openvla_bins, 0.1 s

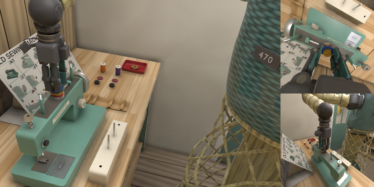R -269 -35 785, -8 81 58, -9 57 -82, 35. Base. Camera 694, 9 -81 -58

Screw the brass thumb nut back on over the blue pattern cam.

128 128 128 131 96 105 80 128 128 128
